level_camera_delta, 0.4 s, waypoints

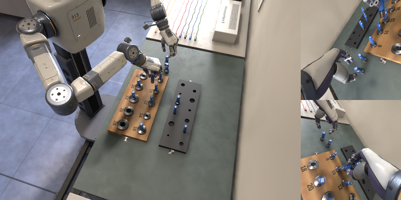R 7 844 747, 3 100 1, 96 -3 27, 9, tips 15 34 124, 24 56 125, 6 60 125, -11 43 56, -22 42 51. L 96 905 968, 0 100 0, -64 0 77, 40, tips 15 -19 124, 23 -75 125, 6 -74 125, -10 -40 66, -21 -40 59. Camera 1009, 0 82 58, 100 0 0

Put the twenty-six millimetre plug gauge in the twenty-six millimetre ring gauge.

R461522587501484500491t502514495i498494498m501494498r500500500l501499501 L500500500500500500499t500500500i500500500m500500500r500500500l500500500
